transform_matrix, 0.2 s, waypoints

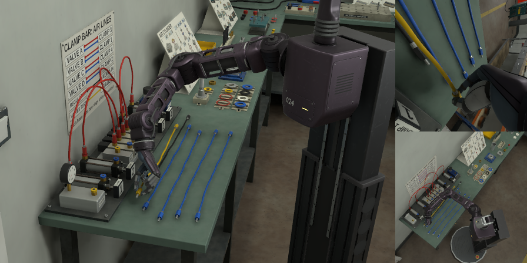R 521 -205 61, 65 11 -75, -57 72 -39, 1, tips 13 30 104, 13 51 105, 5 37 53, -8 33 49, -17 32 45. Base. Camera 1131 990 924, -50 -74 -45, -84 55 3
matrix: -0.502 -0.571 0.650 0.521 -0.680 0.725 0.112 -0.205 -0.535 -0.386 -0.752 0.061; gripper: 0.001; thumb: 0.013 0.030 0.104; index: 0.013 0.051 0.105; middle: 0.005 0.037 0.053; ring: -0.008 0.033 0.049; little: -0.017 0.032 0.045
base: 0.000 0.000 0.000

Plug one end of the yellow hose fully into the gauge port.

matrix: -0.356 -0.681 0.640 0.518 -0.852 0.518 0.078 -0.195 -0.385 -0.517 -0.764 0.071; gripper: 0.000; thumb: 0.014 0.046 0.097; index: 0.016 0.035 0.098; middle: 0.005 0.037 0.054; ring: -0.008 0.034 0.049
